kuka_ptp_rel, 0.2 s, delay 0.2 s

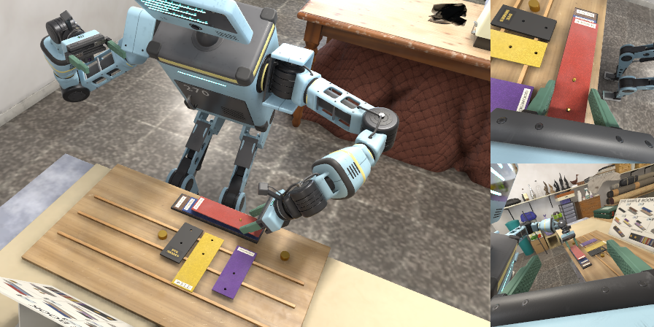R joints 62 45 21 138 -67 69 -4, 381 -208 1080, 34 94 -7, 94 -34 -4, 110. L joints 134 71 -108 97 -47 65 -78, 509 313 806, 1 -67 -75, -100 1 -1, 57. Torso joints 270. Camera 1271 534 1723, -71 -23 -67, -38 92 8

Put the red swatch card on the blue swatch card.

L: PTP_REL {A1 -0.28, A2 -0.03, A3 -0.03, A4 -0.04, A5 -0.02, A6 -0.22, A7 -0.20}
L: GRIP(46.8)
